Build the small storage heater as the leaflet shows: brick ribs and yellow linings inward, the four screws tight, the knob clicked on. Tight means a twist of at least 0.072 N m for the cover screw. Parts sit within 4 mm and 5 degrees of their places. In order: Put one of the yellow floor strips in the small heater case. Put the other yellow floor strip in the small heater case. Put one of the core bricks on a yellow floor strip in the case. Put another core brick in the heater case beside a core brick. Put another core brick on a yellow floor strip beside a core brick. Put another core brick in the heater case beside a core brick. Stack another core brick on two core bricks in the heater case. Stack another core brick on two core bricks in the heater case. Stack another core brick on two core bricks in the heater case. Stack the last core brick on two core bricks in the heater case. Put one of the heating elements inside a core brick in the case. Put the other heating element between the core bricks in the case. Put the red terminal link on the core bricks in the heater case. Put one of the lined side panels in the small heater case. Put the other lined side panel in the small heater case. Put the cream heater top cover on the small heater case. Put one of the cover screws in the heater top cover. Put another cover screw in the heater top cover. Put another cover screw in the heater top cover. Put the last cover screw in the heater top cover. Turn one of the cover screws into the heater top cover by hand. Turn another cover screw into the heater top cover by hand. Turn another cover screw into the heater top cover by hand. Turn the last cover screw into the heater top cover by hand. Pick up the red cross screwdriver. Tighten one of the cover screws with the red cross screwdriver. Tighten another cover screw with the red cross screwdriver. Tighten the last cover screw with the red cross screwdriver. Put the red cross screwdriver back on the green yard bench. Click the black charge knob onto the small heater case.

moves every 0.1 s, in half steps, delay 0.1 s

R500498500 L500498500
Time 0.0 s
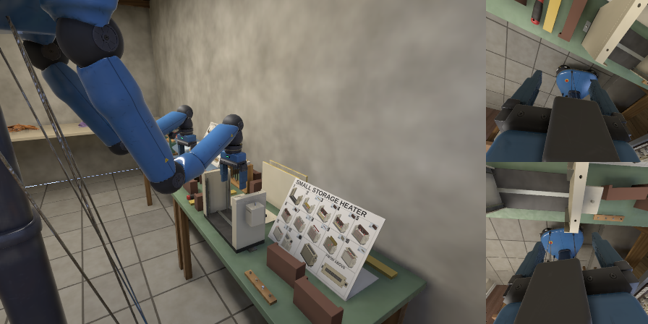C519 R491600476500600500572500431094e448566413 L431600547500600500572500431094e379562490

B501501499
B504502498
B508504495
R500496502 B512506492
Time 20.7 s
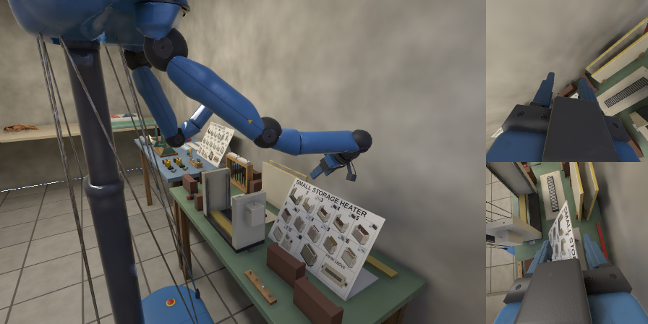C519 R576594489465574557585500552063e519541443 L511552596569561538488562423049e420568541

R498496500 L439418553512482488500
L436420549512482489500
L437424545512482489500
L449440532509486492500
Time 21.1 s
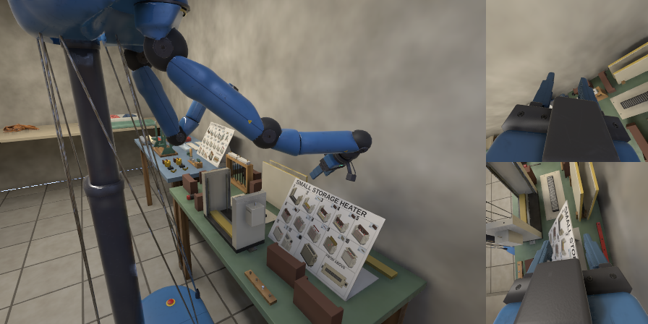C519 R576594489465574557585500552063e518541443 L498535608568551553503569428049e420567546

L465460519505490495500
L481478510504494497500
hold
hold
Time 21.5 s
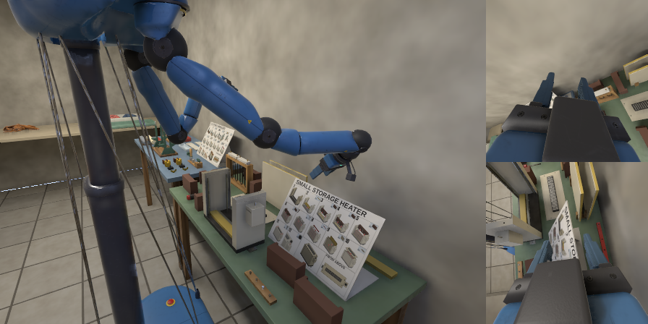C519 R576594489465574557585500552063e518541443 L489526613565546560512572432049e420566549

hold
B501497500
B504489500
B509478500
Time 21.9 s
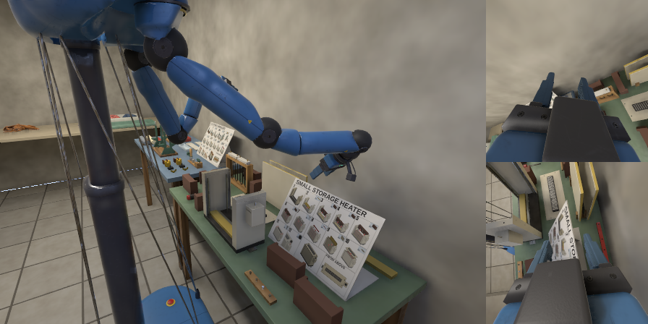C519 R576594489465574557585500552063e519541443 L489526613565545561512573432049e420566548

B515468501
B519459501
B521451501
B523445501
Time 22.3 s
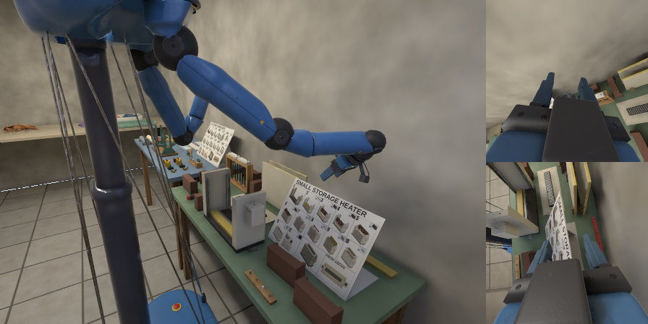C519 R588593481465574557585500552063e531541435 L500526605565545561513572432049e432566540

B525443501
B525443501
B524446501
B522450501
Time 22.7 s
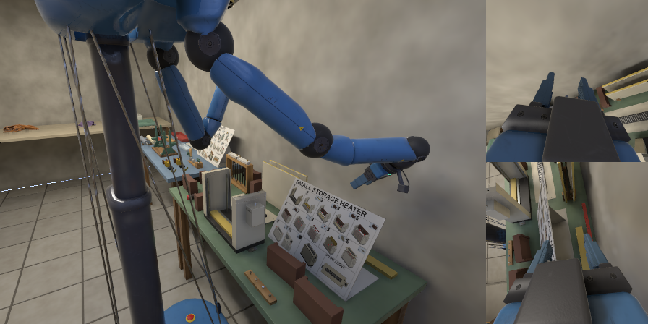C519 R611594465464574557585500553063e553541419 L523526589565545561513573433049e454566525

B519457500
B515465500
B511475501
B506486501
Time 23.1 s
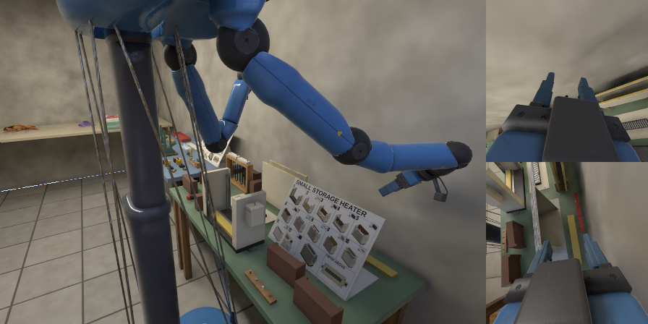C519 R629595453464574557585501553063e571541407 L542526576565546561512573433049e471566512

hold
hold
hold
hold
